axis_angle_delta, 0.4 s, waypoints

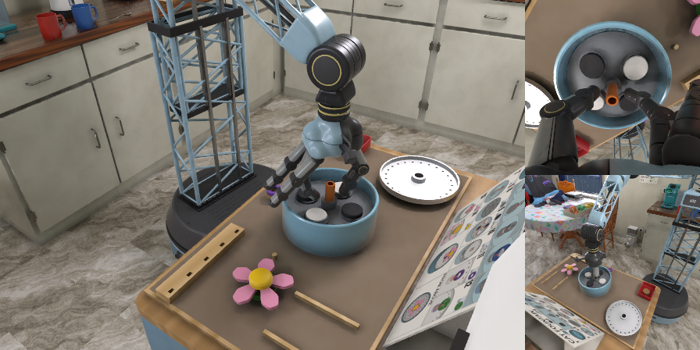R 755 -347 109, 0 0 -100, -59 -81 0, 41, tips 0 -33 176, 30 125 157, 0 31 178, -30 123 158. Camera 1179 -950 666, -59 57 -58, 71 70 -4

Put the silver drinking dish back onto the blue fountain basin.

position: 0.2 0.6 4.5; rotation: 0.39 0.88 0.27 0.1; gripper: 4.2; thumb: 0.0 -0.1 0.0; index: 0.0 0.0 0.0; middle: 0.0 0.0 0.0; ring: 0.0 0.1 -0.1
